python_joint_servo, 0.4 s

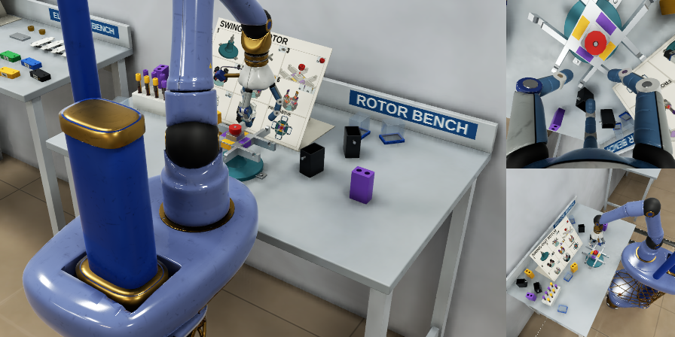R joints -38 20 -25 116 12 46 0, 443 111 162, 1 1 -100, 100 9 1, 59, tips 0 -38 146, 33 19 147, -32 19 146. Torso joints 593. Base. Camera -790 -745 943, 69 49 -53, 57 -82 -1
arm.servo_j([-0.659, 0.341, -0.442, 2.029, 0.207, 0.802, 0.004])
arm.gripper.move(0.059)
arm.move_thumb(0.000, -0.038, 0.146)
arm.move_index(0.033, 0.019, 0.147)
arm.move_middle(-0.032, 0.019, 0.146)
torso.move(0.593)
base.move(0.000, 0.000, 0.000)

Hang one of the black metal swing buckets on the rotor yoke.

arm.servo_j([-0.467, 0.446, -0.482, 1.938, 0.278, 0.813, -0.069])
arm.gripper.move(0.062)
arm.move_thumb(0.000, -0.039, 0.146)
arm.move_index(0.034, 0.020, 0.147)
arm.move_middle(-0.034, 0.019, 0.146)
